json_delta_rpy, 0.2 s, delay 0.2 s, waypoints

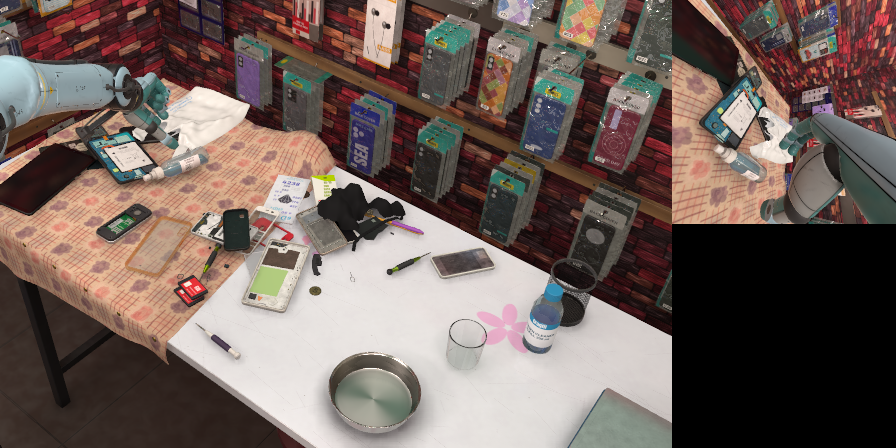R 526 742 133, 55 17 -81, -30 95 -1, 80, tips 18 7 148, 28 104 149, 7 104 149, -12 48 79, -25 46 71. Camera 655 -628 1074, 13 74 -66, 99 -13 5

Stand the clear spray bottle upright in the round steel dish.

{"arm": {"position": {"x": 5.6, "y": 18.2, "z": -33.6}, "rotation": {"roll": 1.5, "pitch": -3.8, "yaw": 11.0}, "grip": 0.71, "thumb": {"thumb_x": 0.0, "thumb_y": -0.8, "thumb_z": 0.0}, "index": {"index_x": 0.0, "index_y": 0.2, "index_z": 0.0}, "middle": {"middle_x": 0.0, "middle_y": 0.2, "middle_z": 0.0}, "ring": {"ring_x": -0.1, "ring_y": 0.2, "ring_z": -0.7}, "little": {"little_x": 0.0, "little_y": 0.0, "little_z": -0.6}}}
